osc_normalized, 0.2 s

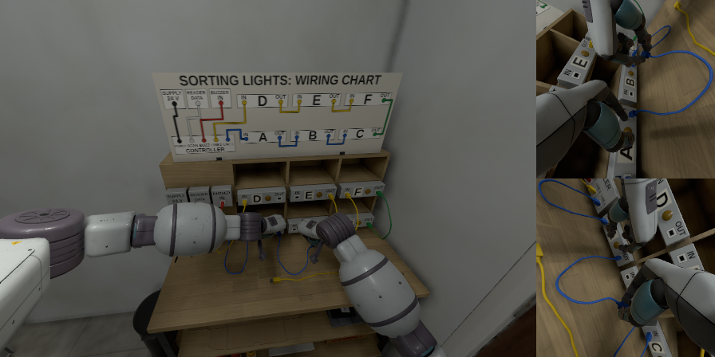R 728 -183 89, 29 -33 -90, 81 58 5, 3, tips 20 41 153, 24 71 155, 9 56 79. L 785 -10 87, 51 17 -84, -52 84 -15, 14, tips 22 -34 153, 23 -82 155, 9 -54 93. Base. Head 0 29. Camera 157 0 695, 88 0 -48, 0 -100 0

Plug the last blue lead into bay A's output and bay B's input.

[-0.004, 0.043, 0.007, 0.003, -0.004, 0.183, 0.99, 0.000, 0.000, 0.000, 0.000, 0.000, 0.000, 0.000, 0.000, 0.000, -0.027, 0.049, 0.010, -0.015, -0.002, 0.107, 0.76, 0.000, 0.000, 0.000, 0.000, 0.000, 0.000, 0.000, 0.000, 0.000, 0.000, 0.000, 0.000, 0.000, 0.000]
